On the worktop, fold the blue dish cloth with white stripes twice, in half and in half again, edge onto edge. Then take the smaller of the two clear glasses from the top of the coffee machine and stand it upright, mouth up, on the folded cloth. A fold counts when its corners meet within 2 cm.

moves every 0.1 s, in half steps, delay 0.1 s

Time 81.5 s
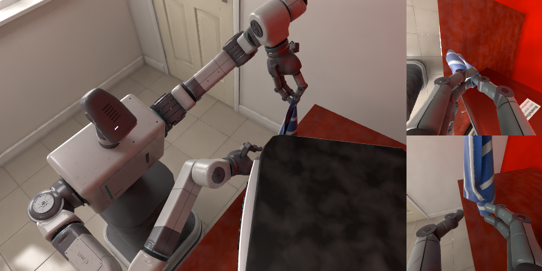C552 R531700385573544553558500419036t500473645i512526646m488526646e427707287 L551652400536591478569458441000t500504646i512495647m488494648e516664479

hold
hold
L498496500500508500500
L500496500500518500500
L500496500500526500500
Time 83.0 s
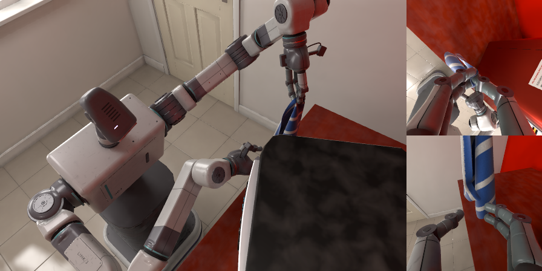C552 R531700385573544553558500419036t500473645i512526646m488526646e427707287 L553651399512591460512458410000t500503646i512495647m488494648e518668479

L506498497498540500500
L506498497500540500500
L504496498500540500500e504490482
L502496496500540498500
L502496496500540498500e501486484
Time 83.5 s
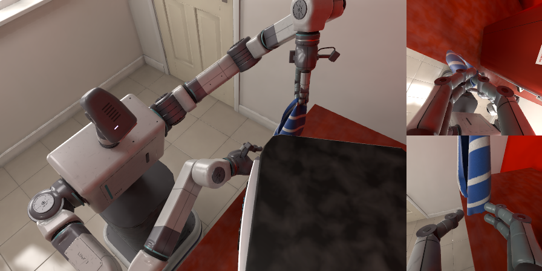C552 R531701385573544553558500419036t500473645i512526646m488526646e427707287 L555651398497590458479458412000t500503646i512495647m488494648e520667475

L502496496500538500500t500473483e497476484
L502496498500532500500e491470489
L500496498500522500500
L498496498500514498500e497486490
hold
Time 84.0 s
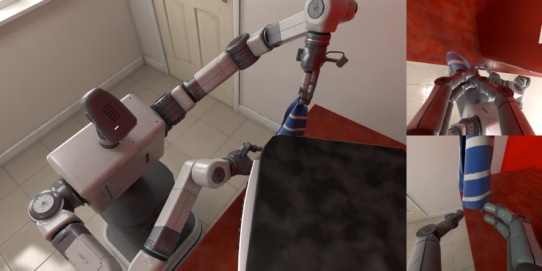C552 R531701385573544553558500419036t500473645i512526646m488526646e427707287 L556651397485590460455458421000t500503646i512496647m488494648e518662473

L496496500
L496496500500500500500
hold
hold
L496496498
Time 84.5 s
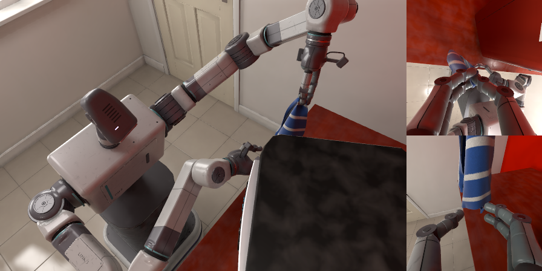C552 R531700385573544553558500419036t500473645i512526646m488526646e427707287 L556651397485591460454458422000t500503646i512495647m488494648e518661473

hold
hold
hold
hold
hold
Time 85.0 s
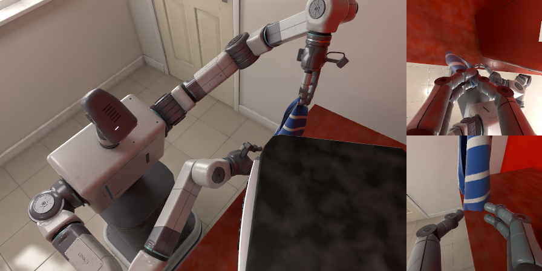C552 R531700385573544553558500419036t500473645i512526646m488526646e427707287 L556651397485591460454458422000t500503646i512495647m488494648e518661472

hold
hold
hold
hold
hold
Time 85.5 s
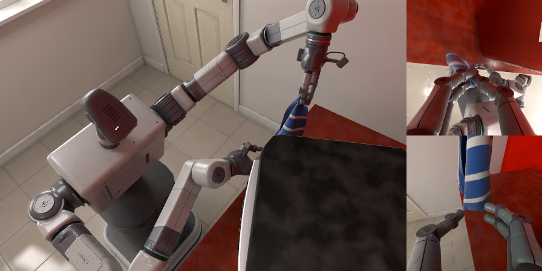C552 R531700385573544553558500419036t500473645i512526646m488526646e427707287 L556651397485591460454458422000t500503646i512495647m488494648e518661472

hold
hold
hold
hold
hold
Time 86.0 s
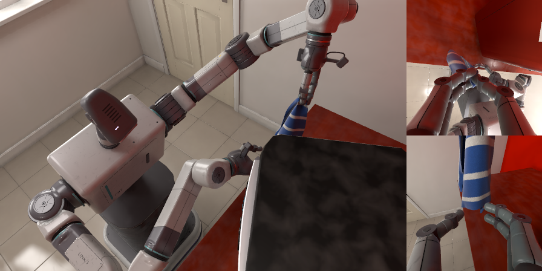C552 R531700385573544553558500419036t500473645i512526646m488526646e427707287 L556651397485591460454458422000t500503646i512495647m488494648e518661472

hold
hold
R496492500500502500500t500501500i500499500m500499500 L494498501500492500500
R494488501t500502500 L492498501500484500500
R492486503500502498500t500508498i500494499m500494499 L492496503500474500500
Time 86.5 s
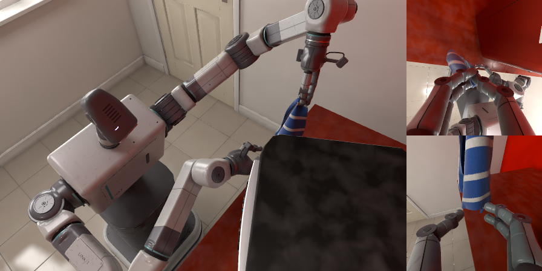C552 R531700385573544552558500418035t500473645i512526646m488526646e427707287 L556652397486591460457458420000t500503646i512495647m488494648e518661473

R494484503502504498500t500501500i500500501m500499500 L492494503500468500500
R494484501t500506498i500495499m500495499 L490496503500464500500
R496486500500502498500t500498501i500500501m500500501 L490496501500462500500
R496486500500502498500 L490496501500462500500
R496488504 L490496501500464500500e501510508
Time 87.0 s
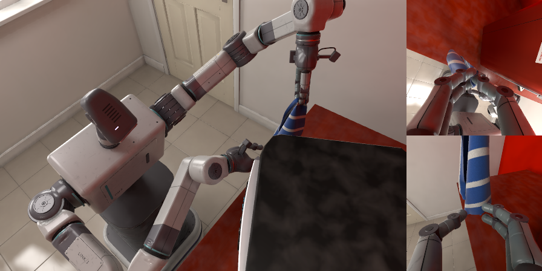C552 R530697385575543550556500417027t500478645i512522646m488522646e428706287 L555651398499591458483458411000t500503646i512495647m488495648e516663478

R494486503502502498500 L490498503500464500500e505514506
R496486502 L490498503500464500500e504512504
R496486500500504500500 L490498501500464500500e502506502
R494486503500504500500 L490498501500464500500e502506502
R494486503 L490498503500466500500e504506498
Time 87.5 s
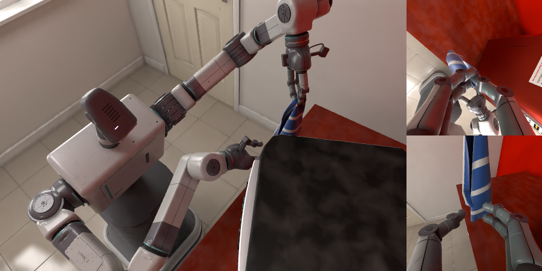C552 R530694386577542549554500416030t500476645i512523647m488523647e428705288 L554652398513590459514458410000t500503646i512495647m488495648e516666480

R494484503502502498500 L490496503500468498500
R496486500 L494496501500476498500
R496486500500502498500 L494494499500484500500
R496492500
L496496500
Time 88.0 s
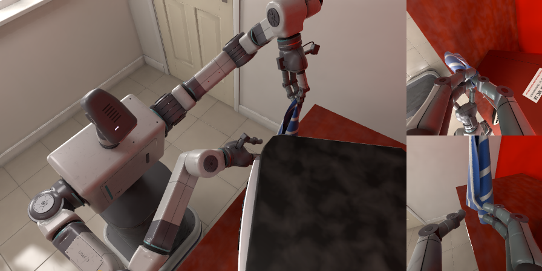C552 R529691386578541548552500415030t500476645i512523647m488523647e429705288 L553652398522590463533458416000t500503646i512495647m488495648e516666481

hold
hold
hold
hold
hold
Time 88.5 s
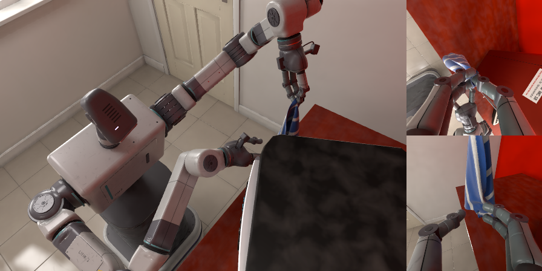C552 R529691386578541548552500415030t500476645i512523647m488523647e429705288 L553651399522590463533458416000t500503646i512495647m488495648e516666481

hold
hold
hold
hold
hold
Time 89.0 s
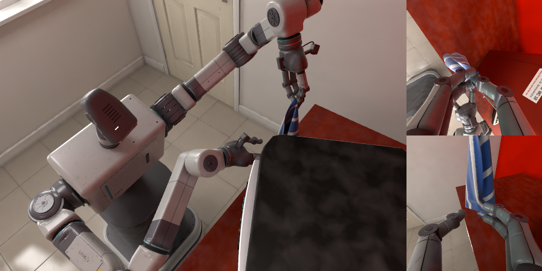C552 R529691386578541548552500415030t500476645i512523647m488523647e429705288 L553651399522590463533458416000t500503646i512495647m488495648e516666481

hold
hold
hold
hold
hold
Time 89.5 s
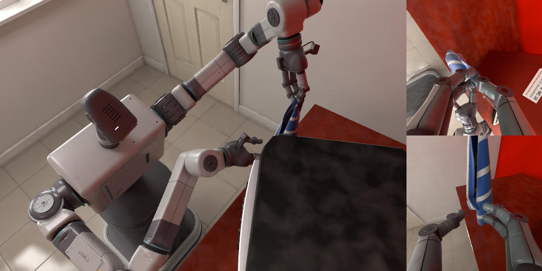C552 R529691386578541548552500415030t500476645i512523647m488523647e429705288 L553651399522590463533458416000t500503646i512495647m488495648e516666481

hold
hold
hold
hold
hold
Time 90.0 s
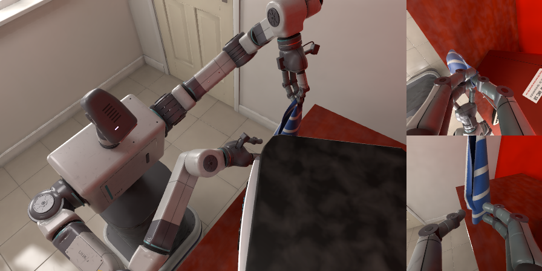C552 R529691386578541548552500415030t500476645i512523647m488523647e429705288 L553651399522590463533458416000t500503646i512495647m488495648e516666481

hold
hold
hold
hold
hold
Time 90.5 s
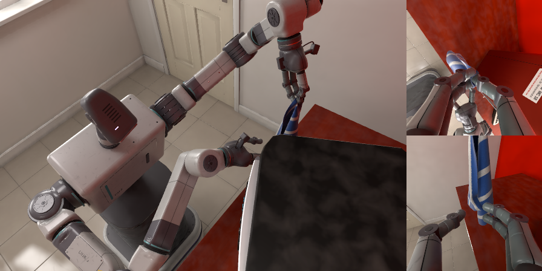C552 R529691386578541548552500415030t500476645i512523647m488523647e429705288 L553651399522590463533458416000t500503646i512495647m488495648e516666481

hold
hold
hold
hold
hold
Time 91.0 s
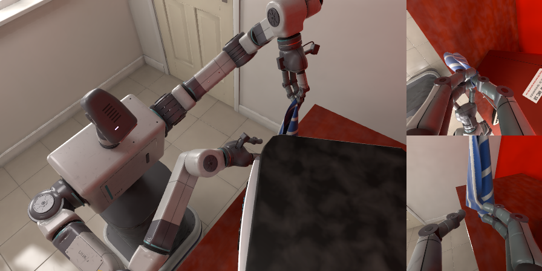C552 R529691386578541548552500415030t500476645i512523647m488523647e429705288 L553651399522590463533458416000t500503646i512495647m488495648e516666481

hold
hold
hold
hold
hold
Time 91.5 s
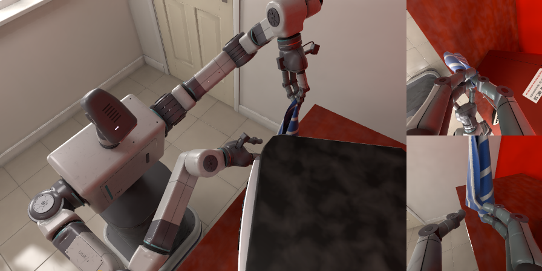C552 R529691386578541548552500415030t500476645i512523647m488523647e429705288 L553651399522590463533458416000t500503646i512495647m488495648e516666481

hold
hold
hold
hold
hold
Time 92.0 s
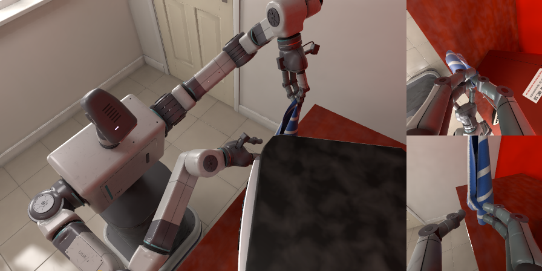C552 R529691386578541548552500415030t500476645i512523647m488523647e429705288 L553651399522590463533458416000t500503646i512495647m488495648e516666481

hold
hold
hold
hold
hold
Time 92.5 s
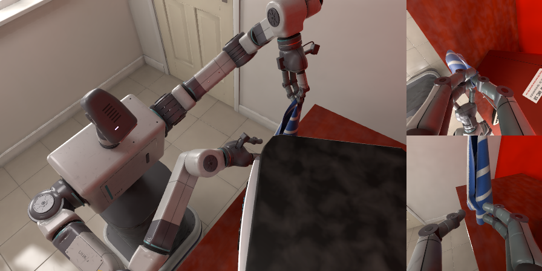C552 R529691386578541548552500415030t500476645i512523647m488523647e429705288 L553651399522590463533458416000t500503646i512495647m488495648e516666481

hold
hold
hold
hold
hold
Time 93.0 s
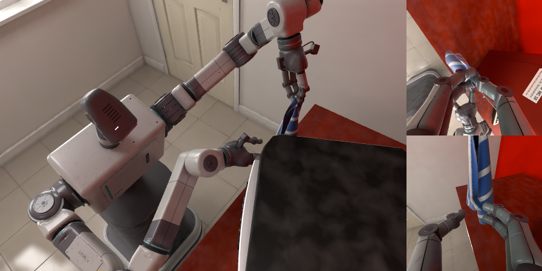C552 R529691386578541548552500415030t500476645i512523647m488523647e429705288 L553651399522590463533458416000t500503646i512495647m488495648e516666481

hold
hold
hold
hold
hold
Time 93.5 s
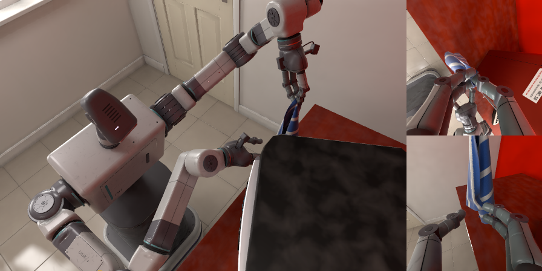C552 R529691386578541548552500415030t500476645i512523647m488523647e429705288 L553651399522590463533458416000t500503646i512495647m488495648e516666481

hold
hold
hold
hold
hold
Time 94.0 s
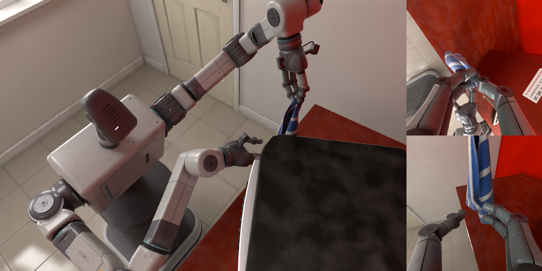C552 R529691386578541548552500415030t500476645i512523647m488523647e429705288 L553651399522590463533458416000t500503646i512495647m488495648e516666481

hold
hold
hold
hold
hold
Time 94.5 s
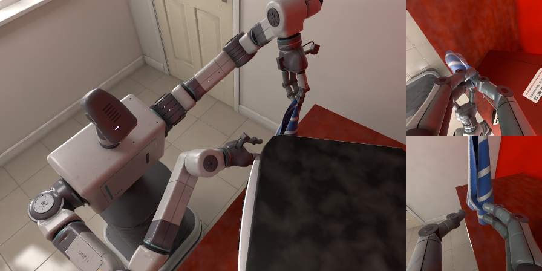C552 R529691386578541548552500415030t500476645i512523647m488523647e429705288 L553651399522590463533458416000t500503646i512495647m488495648e516666481

hold
hold
hold
hold
hold
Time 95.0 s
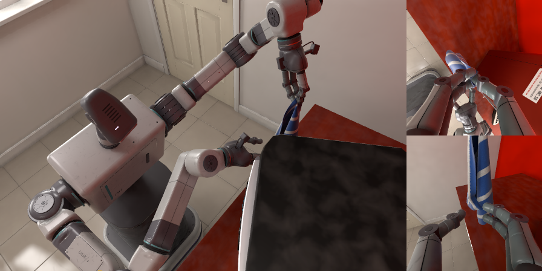C552 R529691386578541548552500415030t500476645i512523647m488523647e429705288 L553651399522590463533458416000t500503646i512495647m488495648e516666481

hold
hold
hold
hold
hold
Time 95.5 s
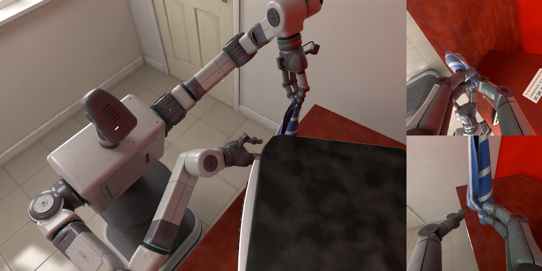C552 R529691386578541548552500415030t500476645i512523647m488523647e429705288 L553651399522590463533458416000t500503646i512495647m488495648e516666481

hold
hold
hold
hold
hold
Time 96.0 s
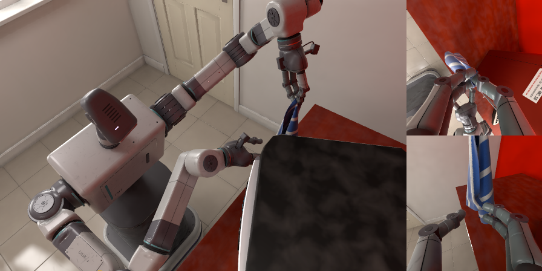C552 R529691386578541548552500415030t500476645i512523647m488523647e429705288 L553651399522590463533458416000t500503646i512495647m488495648e516666481

hold
hold
hold
hold
hold
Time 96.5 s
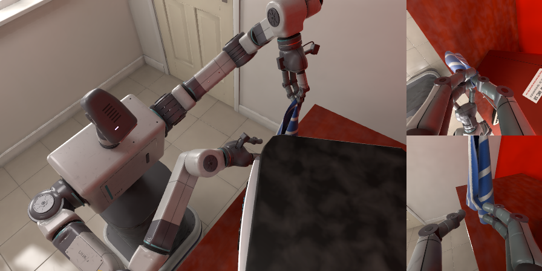C552 R529691386578541548552500415030t500476645i512523647m488523647e429705288 L553651399522590463533458416000t500503646i512495647m488495648e516666481

hold
hold
hold
hold
hold
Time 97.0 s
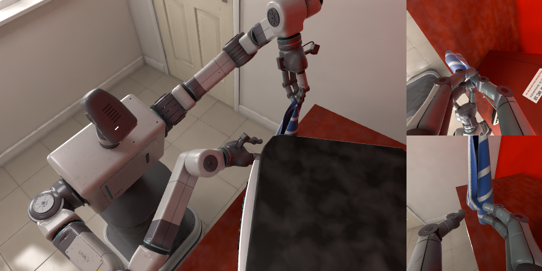C552 R529691386578541548552500415030t500476645i512523647m488523647e429705288 L553651399522590463533458416000t500503646i512495647m488495648e516666481

hold
hold
hold
hold
hold
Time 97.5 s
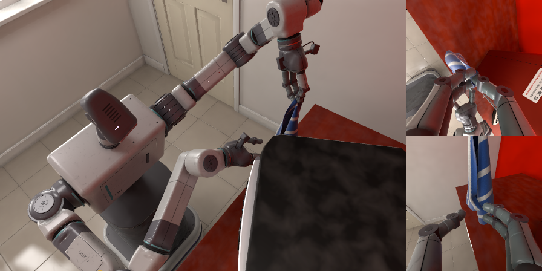C552 R529691386578541548552500415030t500476645i512523647m488523647e429705288 L553651399522590463533458416000t500503646i512495647m488495648e516666481

hold
hold
R496496500
hold
hold
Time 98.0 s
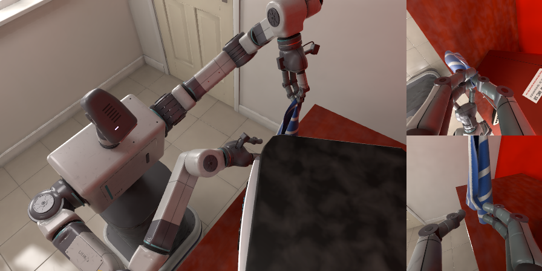C552 R529691386578541548552500415030t500476645i512523647m488523647e429705288 L553651399522590463533458416000t500503646i512495647m488495648e516666481

hold
hold
hold
L496496500503500494500
L494496499505500488500
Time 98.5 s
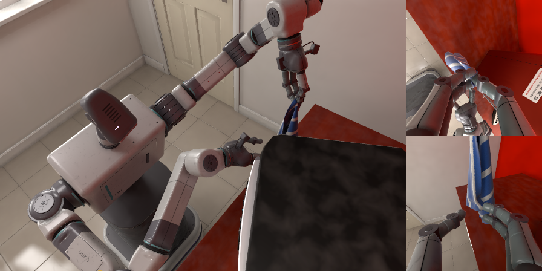C552 R529691386578541548552500415030t500476645i512523647m488523647e429704288 L553652399522590463533458415000t500503646i512495647m488495648e516666481

L492496497507500483500
L492494497508498479500
L494494499510498477500
L494494499512500475500e505502493
L494496497512500475500
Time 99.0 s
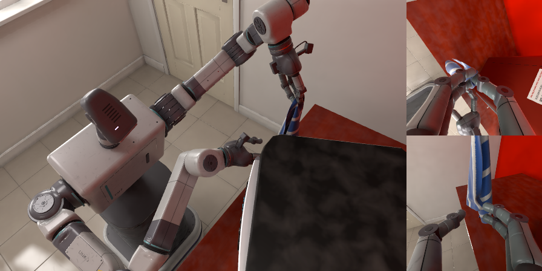C552 R529691386578541548552500415030t500476645i512523647m488523647e429704288 L553651398538588470526459413000t500503646i512495647m488495648e515665481

L493496495510500475500
L492496497510500477500
L492496497510500477500
L492496497510500475500
L492496497510500475500
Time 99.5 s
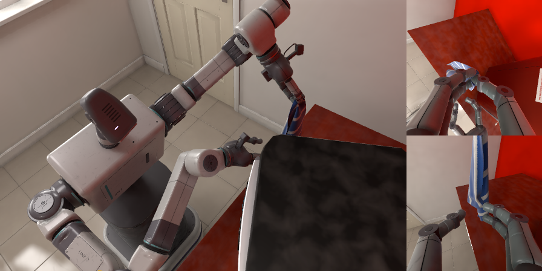C552 R529691386578541548552500415030t500476645i512523647m488523647e429704289 L552651398556580478517463409000t500503646i512495647m488494648e516665481

L492496497512500475500e506506495
L492498497512500475500
L492498497510500477500
L492496499508500481500
L494496499507500485500
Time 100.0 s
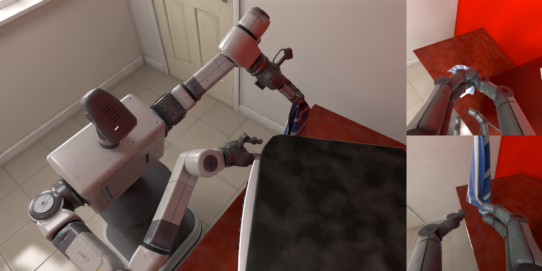C552 R529691386578541548552500415030t500476645i512523647m488523647e429704289 L551651397572567485510469406000t500503646i512496646m488494648e516666481

L496498498503500490500
L496498498
hold
hold
hold
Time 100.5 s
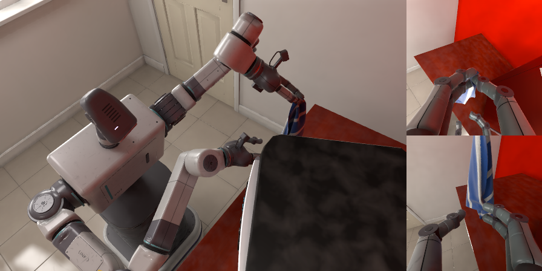C552 R529691386578541548552500415030t500476645i512523647m488523647e429704289 L551651397576563486508470405000t500503646i512496646m488495648e515666482

hold
hold
hold
hold
hold
